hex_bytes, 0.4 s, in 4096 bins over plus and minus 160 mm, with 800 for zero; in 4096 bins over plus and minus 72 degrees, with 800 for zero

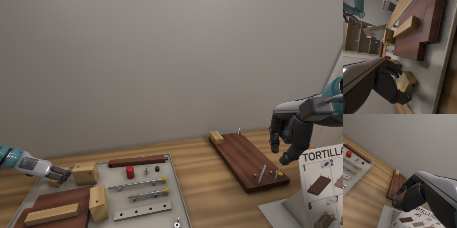R 213 213 246, 0 100 0, 4 0 100, 7, tips 15 31 124, 15 63 125, 7 44 74. L -426 480 429, 8 87 49, -99 0 16, 55, tips 15 -12 124, 24 -82 125, 6 -82 125. Base. Head 2 27. Camera 516, 0 46 89, 100 0 0

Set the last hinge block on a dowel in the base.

800800800800800800ECE8008008008008008008008008007FC8088748008008008327FE7BC80080384B800800844803800800800800800
